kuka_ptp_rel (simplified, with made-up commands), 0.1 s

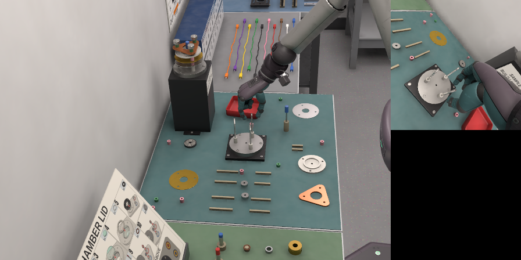R joints 30 37 13 106 60 20 -99, 557 -86 119, 0 0 -100, 92 39 0, 17, tips 15 24 124, 15 69 126, 6 44 72, -10 42 64, -22 40 58. Torso joints 754. Base. Camera 308 1378 1180, 23 -77 -60, -97 -23 -8

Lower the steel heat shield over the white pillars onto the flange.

PTP_REL {A1 -0.02, A2 -1.44, A3 -0.95, A4 0.16, A5 -1.21, A6 1.50, A7 1.32}
GRIP(21.0)
SET_thumb({thumb_x 0.0, thumb_y -1.1, thumb_z 0.0})
SET_index({index_x 0.0, index_y 1.6, index_z 0.0})
SET_middle({middle_x -0.1, middle_y -0.1, middle_z 1.2})
SET_ring({ring_x 0.0, ring_y -1.0, ring_z 0.7})
